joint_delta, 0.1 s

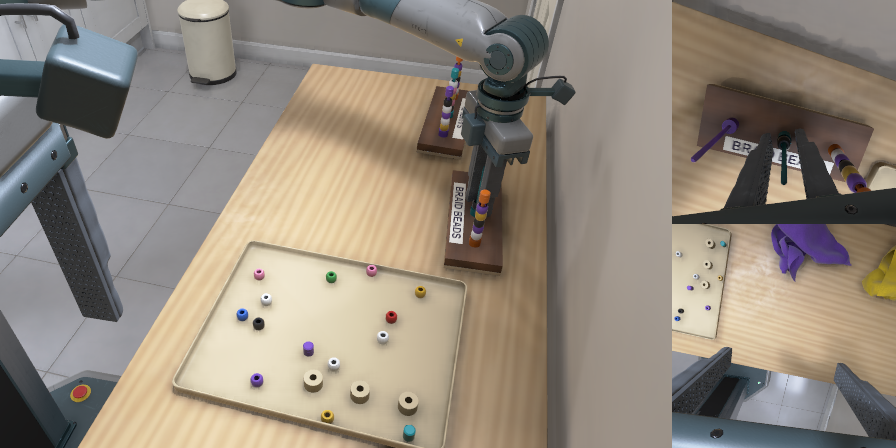R joints 120 57 -89 115 -63 106 -118, 479 -312 369, 0 0 -100, 0 -100 0, 128. L joints 84 31 -90 61 -93 84 -127, 761 294 50, 0 0 -100, 39 -92 0, 29. Torso joints 755. Base. Camera 669 -450 655, -13 72 -68, 98 18 0

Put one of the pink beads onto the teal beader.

L506502501503502507501500 B500500500
